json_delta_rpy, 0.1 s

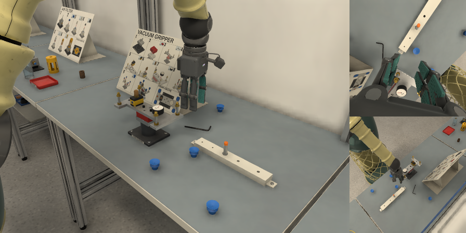R 673 -287 180, 0 1 -100, -100 -3 0, 49. Camera -62 -647 576, 76 44 -48, 50 -87 -1

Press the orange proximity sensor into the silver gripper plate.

{"arm": {"position": {"x": 1.6, "y": -18.4, "z": -4.0}, "rotation": {"roll": -0.2, "pitch": 0.2, "yaw": 10.9}, "grip": 0.43}}
